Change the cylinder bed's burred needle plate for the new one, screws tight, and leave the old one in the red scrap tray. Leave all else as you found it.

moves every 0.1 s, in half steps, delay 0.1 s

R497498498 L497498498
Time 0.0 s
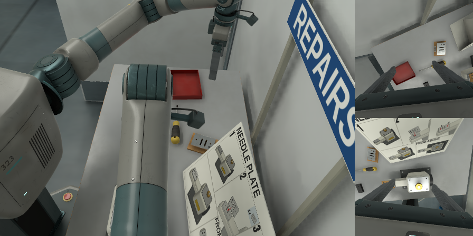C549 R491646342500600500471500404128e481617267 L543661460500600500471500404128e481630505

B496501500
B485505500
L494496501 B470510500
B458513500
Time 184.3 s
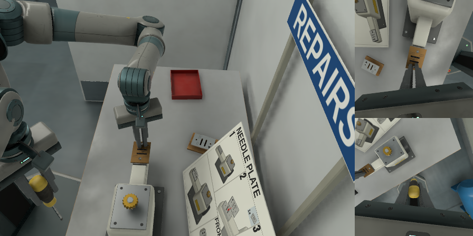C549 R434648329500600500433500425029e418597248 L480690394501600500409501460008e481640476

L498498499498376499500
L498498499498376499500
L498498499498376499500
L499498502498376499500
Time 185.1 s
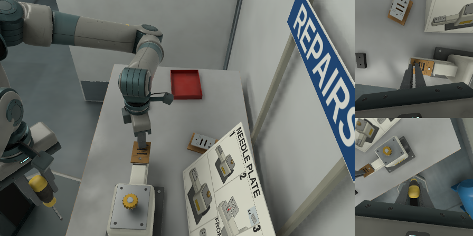C549 R434648329500600500433500425029e418597248 L480690394501600501532500405008e480647474

L497498501500392500500
L497498501500430500500
hold
hold
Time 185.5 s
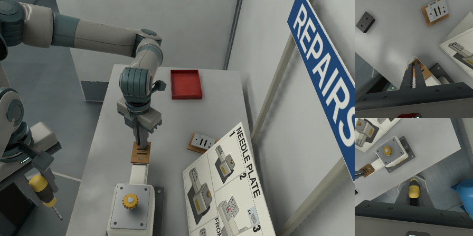C549 R434648329500600500433500425029e418597248 L480690394500600500580500439008e479650473

hold
hold
L497496501
L497494501e505484503
hold
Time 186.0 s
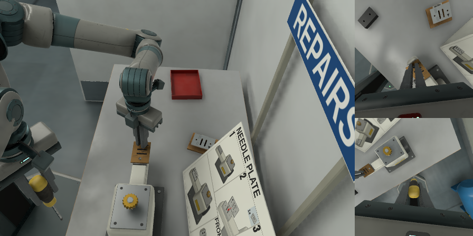C549 R434648329500600500433500425029e418597248 L480690394500600500584500446008e479650473

hold
hold
L497498501500500500507
hold
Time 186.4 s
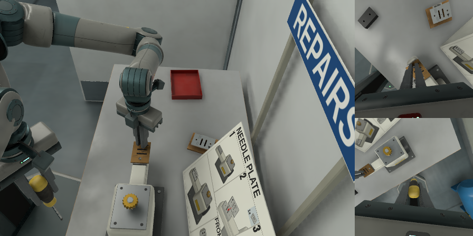C549 R435648329500600500433500425029e418597248 L480690394500600500584500446008e479648474

hold
hold
hold
L498498499500512500500
L497498501500550500500
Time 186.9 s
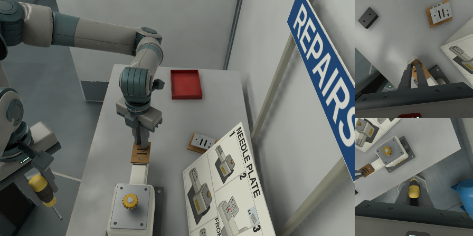C549 R434648329500600500433500425029e418597248 L480690394500600500584500446015e479648474

L499498502500588500500
L499498502500614500500
L500498500500622500500
L497498501503624499500
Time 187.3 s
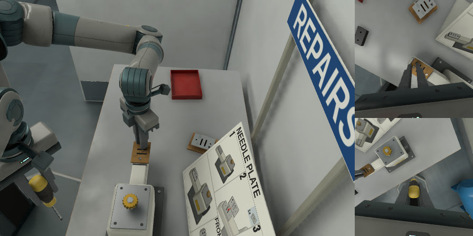C549 R434648329500600500433500425029e418597248 L480690394500600500562500422015e480647475

L497498501501624498500
L497498501501626498500
L499498502502626501500
L500498500502626501500
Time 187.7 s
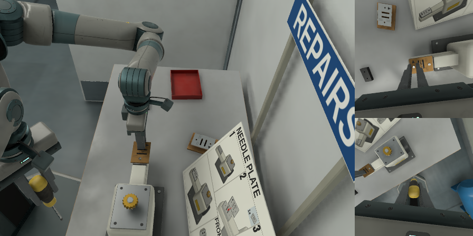C549 R434648329500600500433500425029e418597248 L480690394501600500484501401015e480643475

L500498500502624501500
L498498499500624500500
L497498501500624500500
L497498501500626500500
